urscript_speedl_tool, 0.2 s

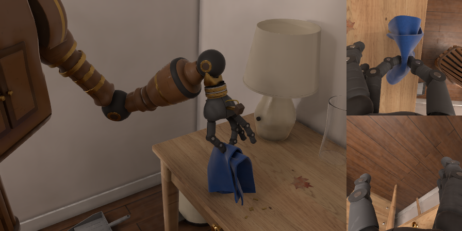R 1 704 275, 0 100 0, 27 0 96, 126, tips 0 -75 145, 23 74 147, 0 74 147, -23 74 147. L 140 547 796, 19 95 -26, -88 4 -48, 4, tips 0 11 144, 23 -77 145, 0 -10 147, -23 -78 145. Camera 722, -1 49 87, 100 1 0

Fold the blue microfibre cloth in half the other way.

speedl(in_tool([0.000, 0.000, 0.000, 0.00, 0.00, 0.00]), a=5) # right
rq_move(0) # right
set_thumb([0.000, 0.000, 0.000]) # right
set_index([0.000, 0.000, 0.000]) # right
set_middle([0.000, 0.000, 0.000]) # right
set_ring([0.000, 0.000, 0.000]) # right
speedl(in_tool([0.002, 0.183, -0.013, -0.03, 0.25, -0.03]), a=5) # left
rq_move(255) # left
set_thumb([0.000, 0.000, 0.000]) # left
set_index([0.000, 0.000, 0.000]) # left
set_middle([0.000, 0.000, 0.000]) # left
set_ring([0.000, 0.000, 0.000]) # left
